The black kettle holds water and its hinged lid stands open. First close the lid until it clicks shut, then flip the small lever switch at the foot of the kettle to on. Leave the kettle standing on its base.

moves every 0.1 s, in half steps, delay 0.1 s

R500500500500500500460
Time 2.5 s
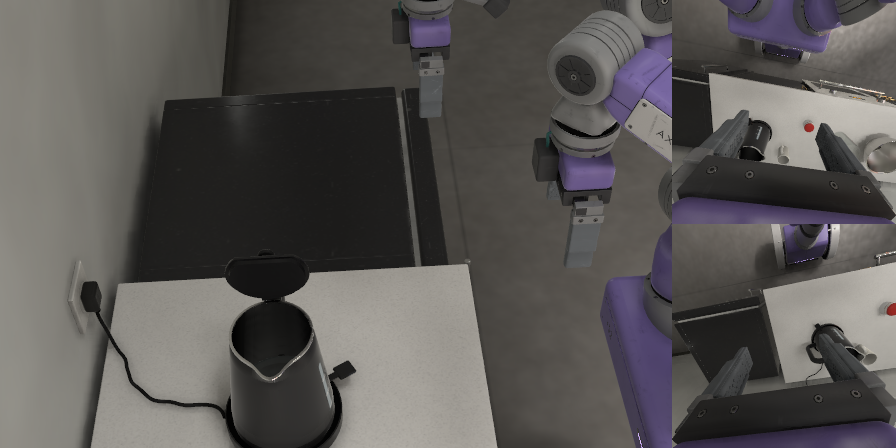C546 R517712518500600500502500400094e587680522 L552702441500600500503500400094e605674398

R490506495499500503460
R472516486498498507460
R453526479499496511500
R439534474499494515460
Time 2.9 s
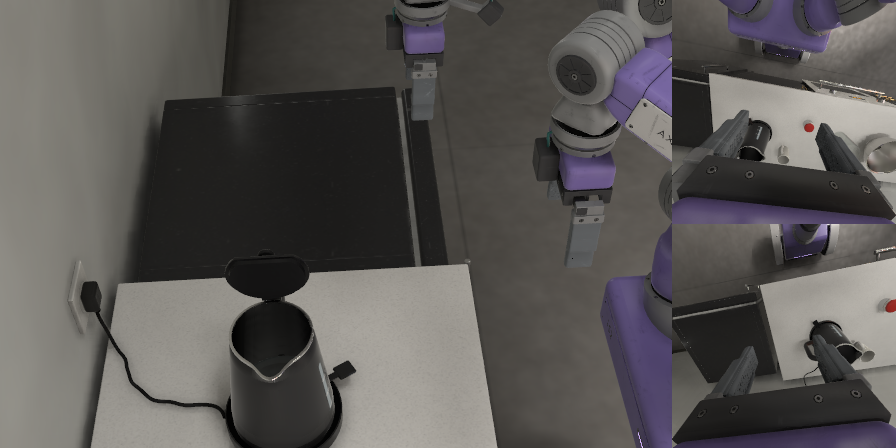C546 R513714516497600499503499400071e586680522 L552702441500600500503500400094e605674398

R432542472498494520460
R428544471498494520460
R426546472498492520460
R423548470499492521500
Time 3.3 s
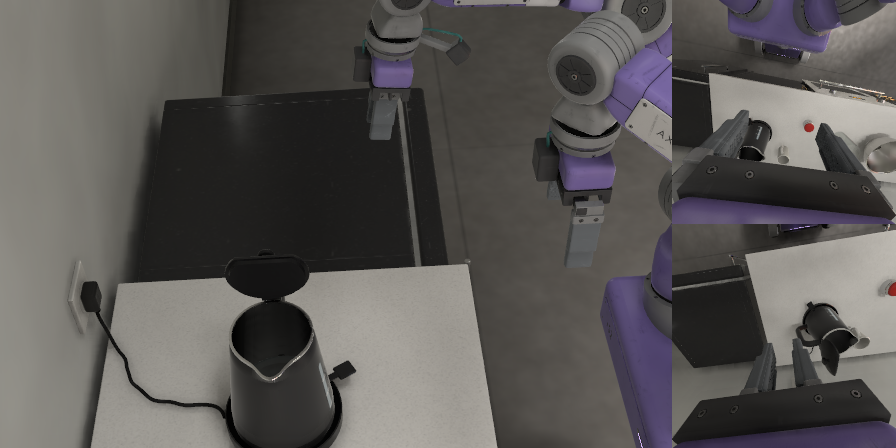C546 R498723510484599498508499400018e581682521 L552702441500600500503500400094e605674398

R424550472497494522500
R426552472496494520500
R428552473496492520500
R428554473499492521500
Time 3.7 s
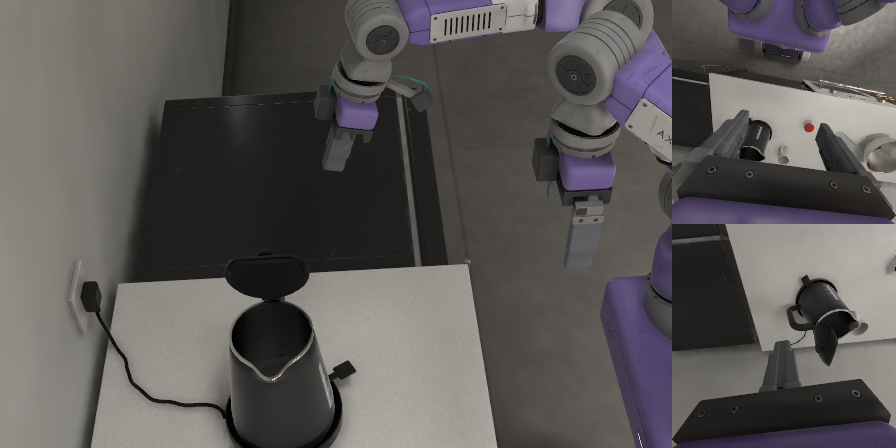C546 R482734504470595494513498401000e574685519 L552702441500600500503500400094e605674398

R429554470499492521500
R433556467497492522500
R442552464498494520500
R455544464499496517500
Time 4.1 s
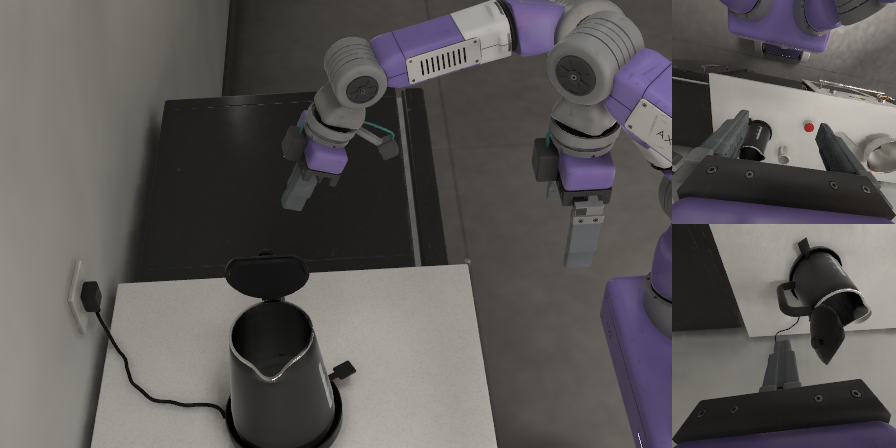C546 R469745498458590491519499402000e567690518 L552702441500600500503500400094e605674398

R469534468498496513500
R481524475497496509500
R491514484498498507500
R496504493
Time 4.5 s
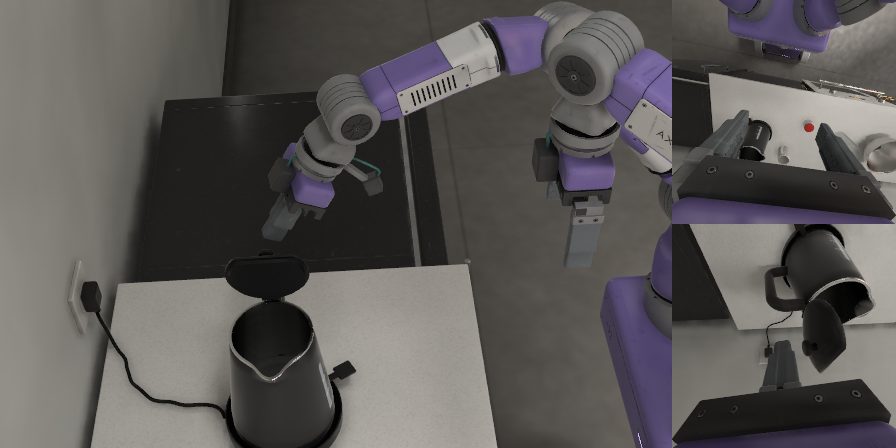C546 R461753491449585488522500402000e563693516 L552702441500600500503500400094e605674398

hold
hold
R499500498
R497502484
R493500466
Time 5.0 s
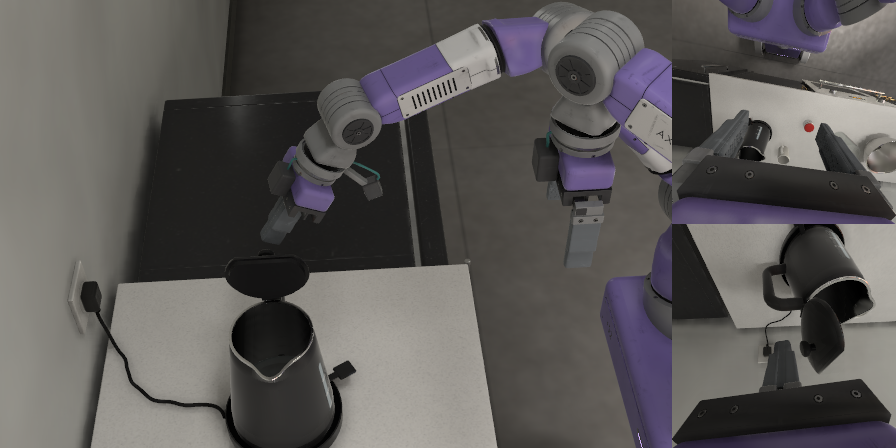C546 R461753490448585488522500402000e563693516 L552702441500600500503500400094e605674398

R492496454
R493494452
R494496449
R494504449
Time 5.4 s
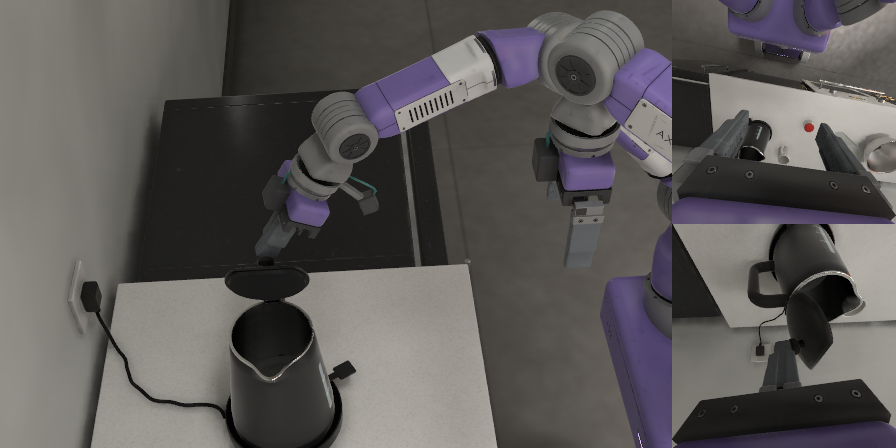C546 R459753483448585488522500402000e560694511 L552702441500600500503500400094e605674398

R493510447
R495518447
R499526450
R500534456
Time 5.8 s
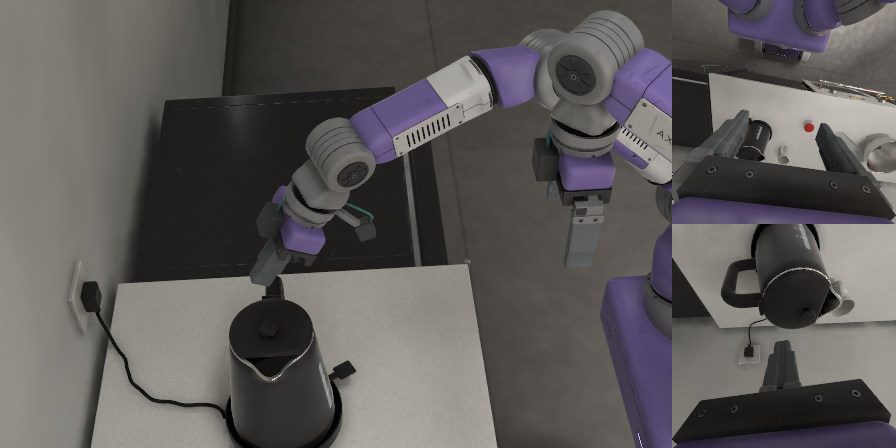C546 R458754472448585488522500402000e557696504 L552702441500600500503500400094e605674398

R501534464
R501532470
R502530480
R501528489
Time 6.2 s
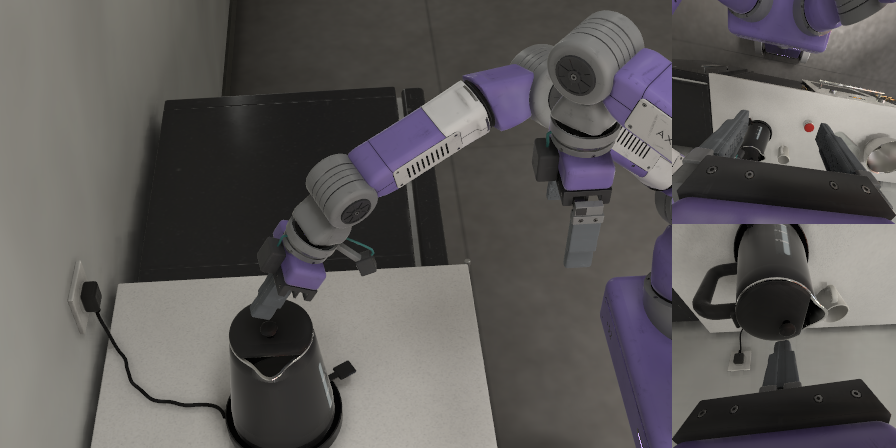C546 R458761463448585488522500402000e555698499 L552702441500600500503500400094e605674398

R501516496
hold
hold
hold
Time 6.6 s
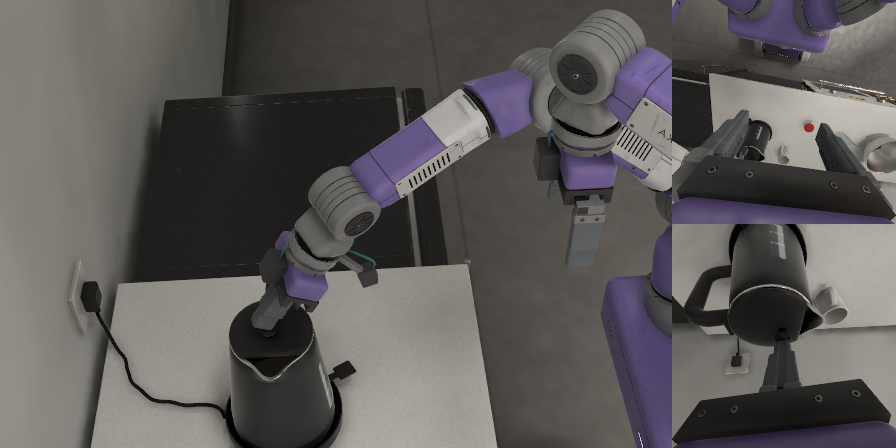C546 R458764461447584488522500402000e555698498 L552702441500600500503500400094e605674398

R512492505501496497500
R526474515501494497500
R541466531499492498500
R556476543499490498500
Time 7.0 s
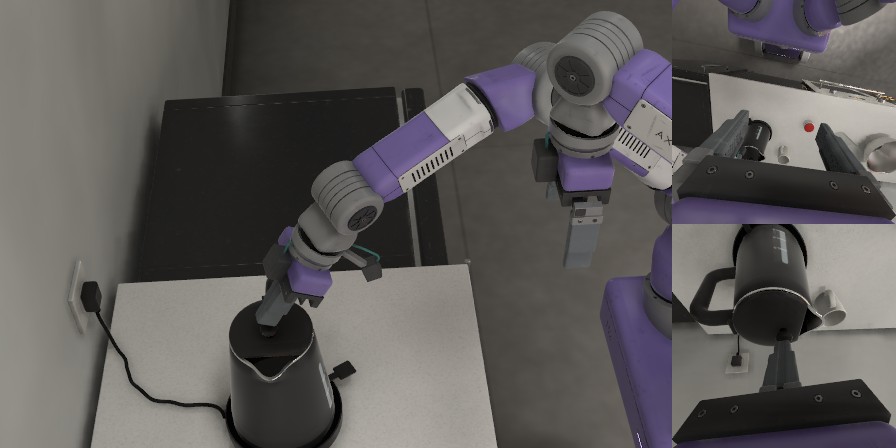C546 R460762462448585488524500403000e557696500 L551702441500600500503500400094e605674398

R565498551501490497500
R567522550501490496500
R558548544501488496500
R547568535501488497500
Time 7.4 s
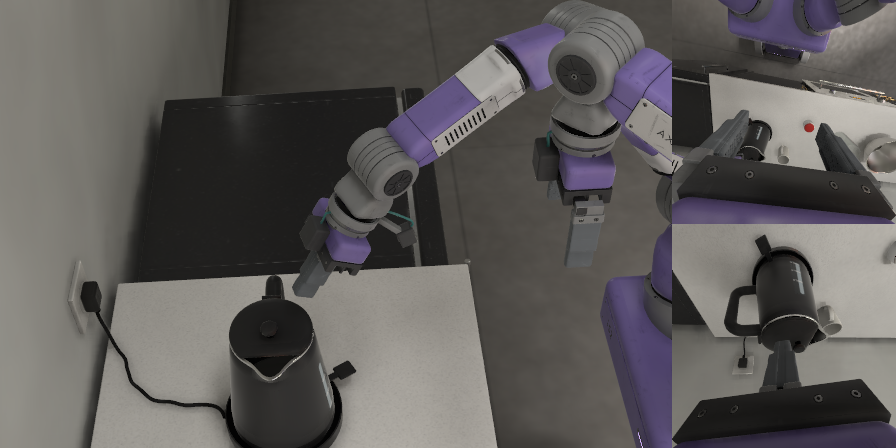C546 R472760471450585485530501405000e568688511 L552702441500600500503500400094e605674398

R533584525501488497500
R523590518501488496500
R514594510501488496500
R506594504501488497500
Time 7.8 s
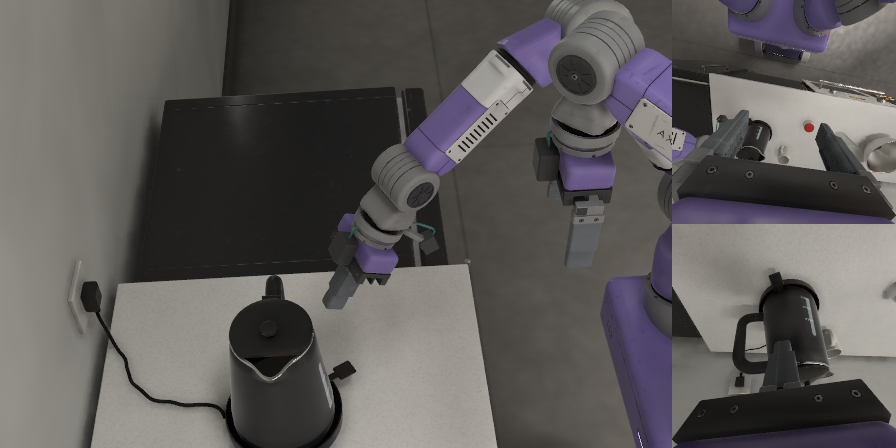C546 R482778478454587480540500408000e567689516 L552702441500600500503500400094e605674398

R501594502501488497500
R499594498501488497500
R497582497501490497500
R497566497502492499500
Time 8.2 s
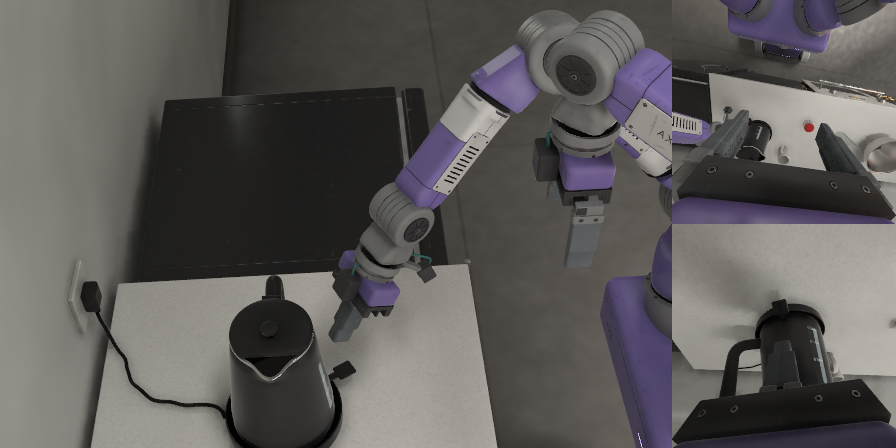C546 R482799478458588477548500412000e558698516 L552702441500600500503500400094e605674398

R497548499500494500500
R499534498
R498518501500498500500
R500506500
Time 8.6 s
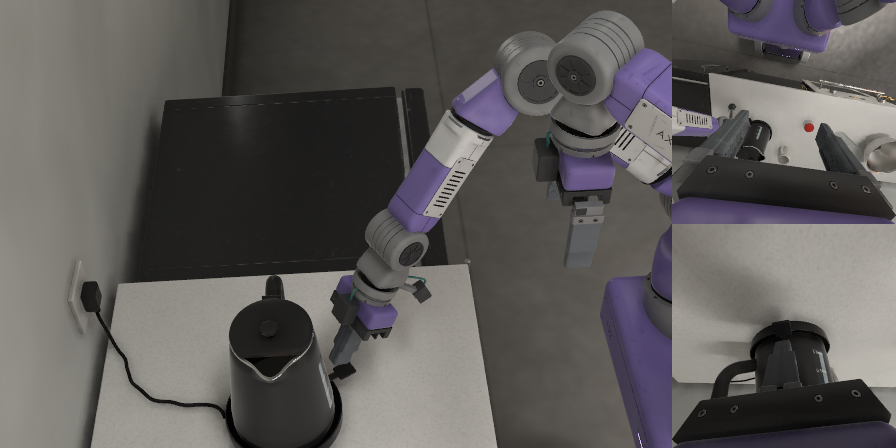C546 R482810478460588476552500414000e552705515 L552702441500600500503500400094e605674398

hold
hold
R499510498
R499520496
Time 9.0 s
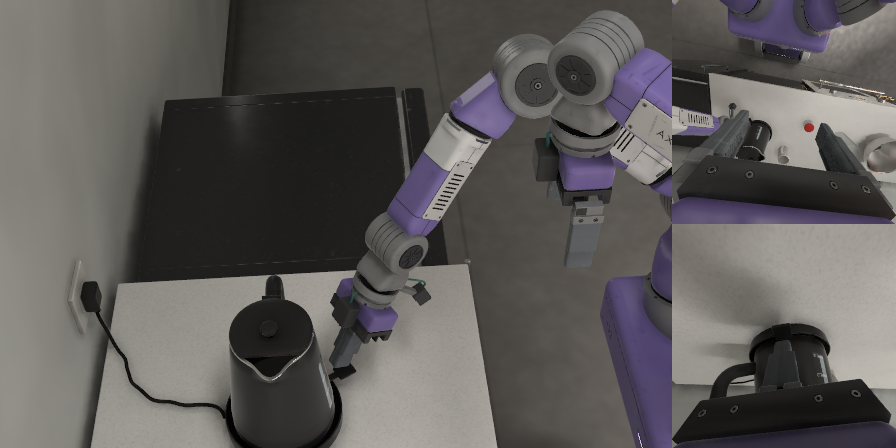C546 R482811478460588475552500415000e552705515 L552702441500600500503500400094e605674398

R499524498
R500520500
R500516500
R500514500
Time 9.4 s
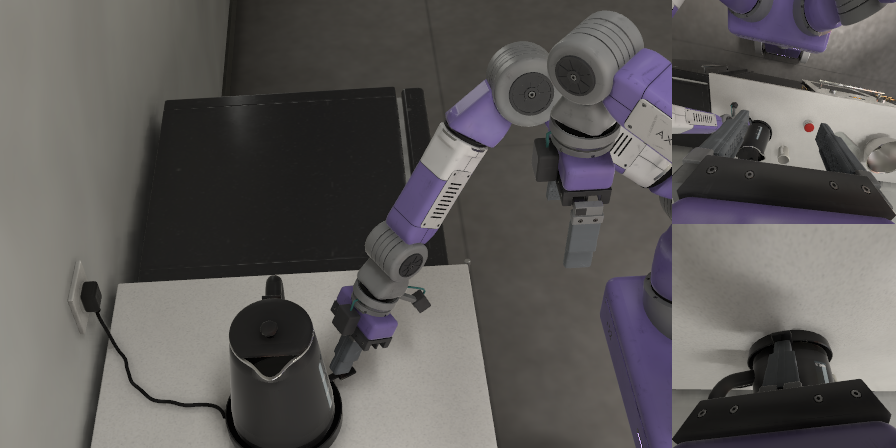C546 R482816478460588475552500415000e550707514 L552702441500600500503500400094e605674398

R498510501
hold
hold
hold
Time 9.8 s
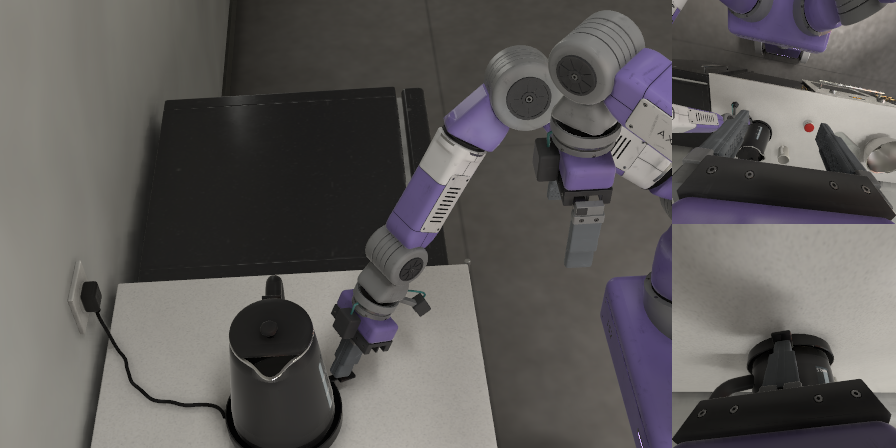C546 R482817477460588475552500415000e549708513 L552702441500600500503500400094e605674398

R501482502
R505462503500500500540
R516442510500500500540
R528434516500500500540
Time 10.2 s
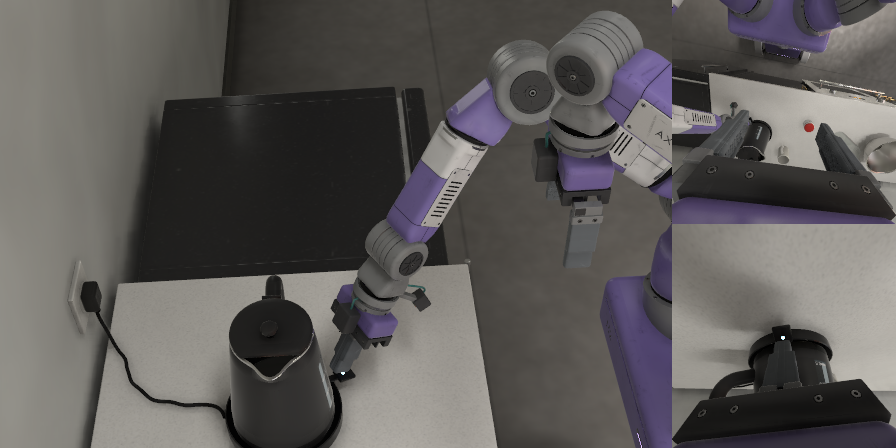C546 R482813478460588475552500415000e551706514 L551702441500600500503500400094e605674398

R539428523500500500540
R547430529500500500540e562450543
R550436530500500500540
R548444531499500498540
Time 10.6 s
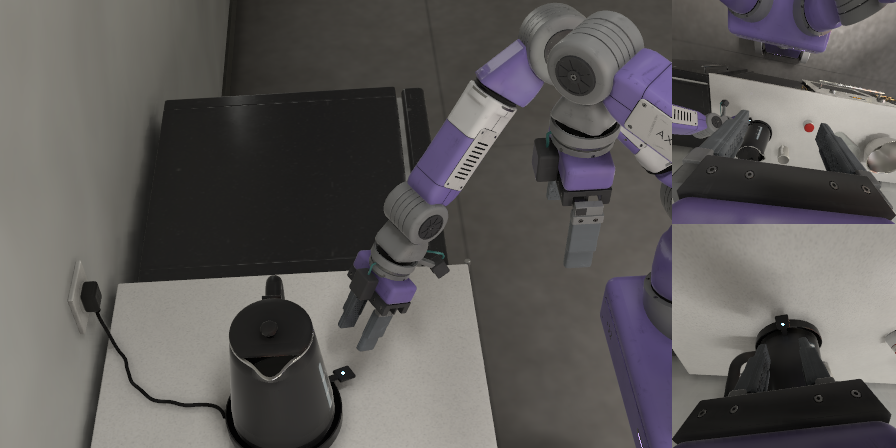C546 R489800482460588475552500415042e563695521 L552702441500600500503500400094e605673398

R540454525499500498530
R531466517
R518482509
hold
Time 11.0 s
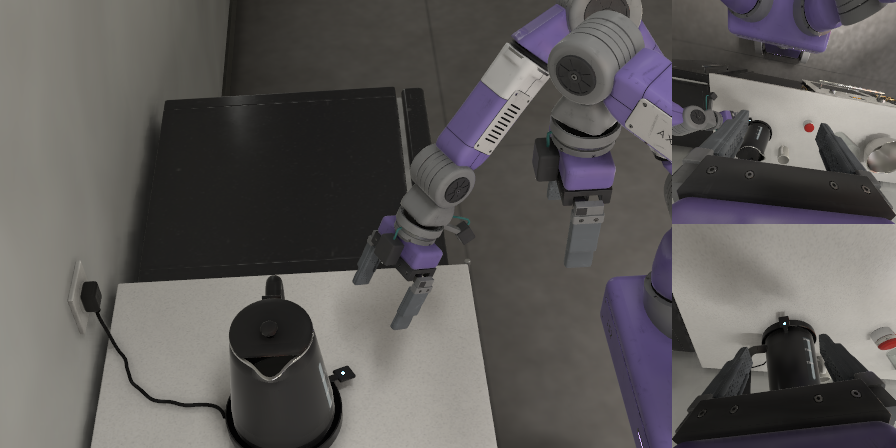C546 R498789488460588476552500415094e574688527 L552702441500600500503500400094e605673398

hold
hold
hold
hold
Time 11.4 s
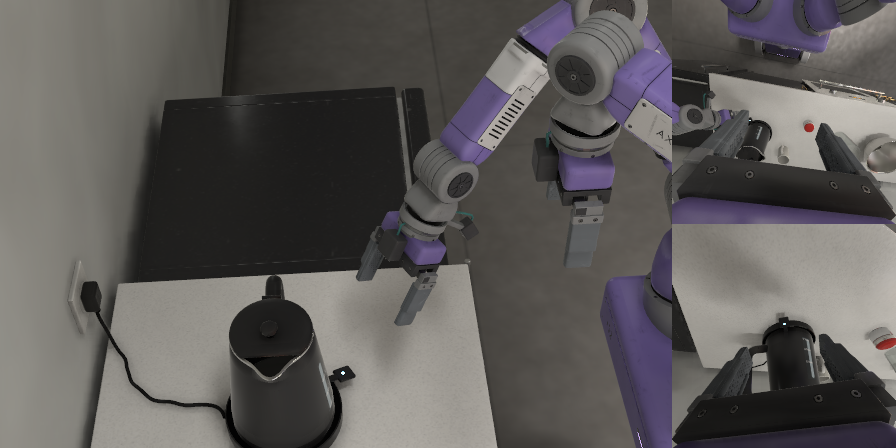C546 R500787488460588475552500415094e575688528 L552702441500600500503500400094e605673398

hold
hold
hold
hold
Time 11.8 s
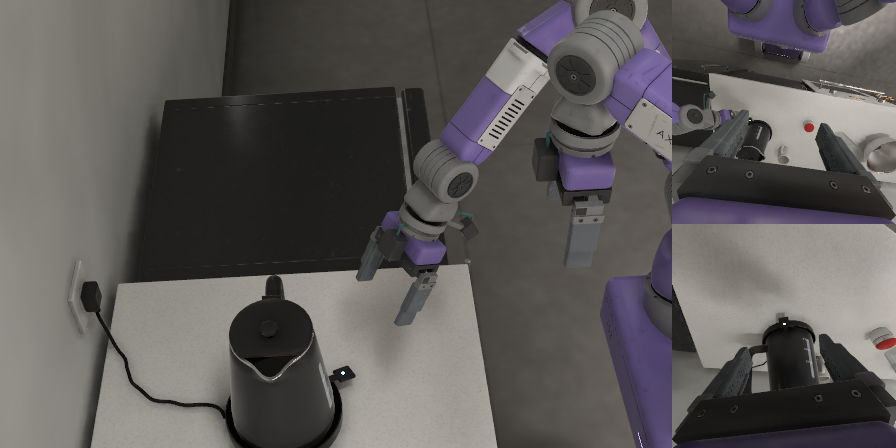C546 R500787488460588475552500415094e575688528 L552702441500600500503500400094e605673398

hold
hold
hold
hold
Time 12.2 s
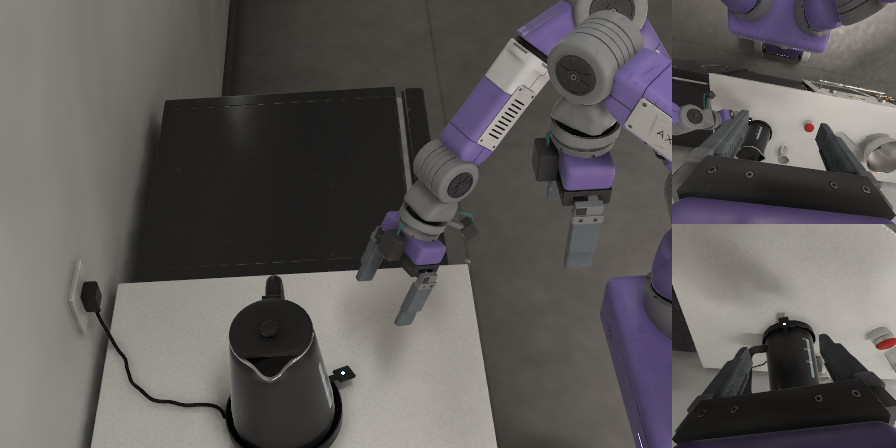C546 R500787488460588475552500415094e575688528 L552702441500600500503500400094e605673398

done
